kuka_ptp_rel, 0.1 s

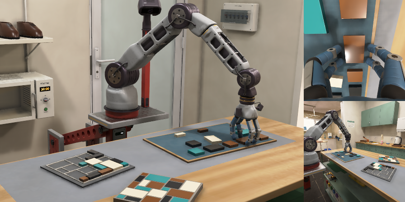R joints -21 43 91 0 47 23, 862 218 25, 0 0 -100, 100 -5 0, 56, tips 18 -36 146, 18 36 146, -18 35 147, -18 -35 146. Torso joints 405. Camera 1945 -1087 570, -77 59 -23, 60 80 2

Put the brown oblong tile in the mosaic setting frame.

GRIP(47.3)
SET_thumb({thumb_x 0.0, thumb_y 2.0, thumb_z 0.0})
SET_index({index_x 0.0, index_y -1.5, index_z 0.0})
SET_middle({middle_x 0.0, middle_y -1.5, middle_z 0.0})
SET_ring({ring_x 0.0, ring_y 2.0, ring_z 0.0})
